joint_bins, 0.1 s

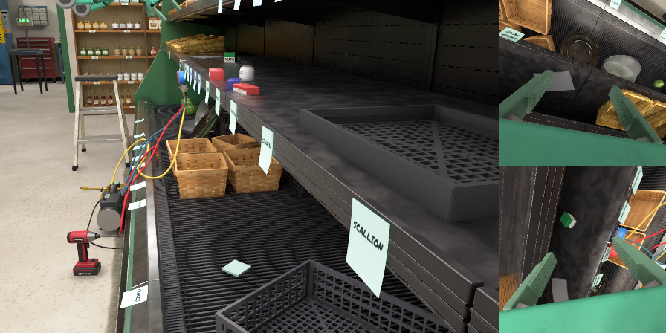R joints -7 -56 82 86 137 85 44, 491 -244 873, 66 -21 -72, -70 -52 -48, 104. L joints 3 -44 70 102 126 137 132, 393 263 886, 33 5 -94, -13 99 0, 104. Torso joints 530. Base. Camera 336 -2703 795, 22 93 -30, 97 -23 0

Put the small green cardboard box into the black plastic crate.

130 124 127 132 131 117 105 255 128 128 128 128 128 128 128 255 128 128 128 128
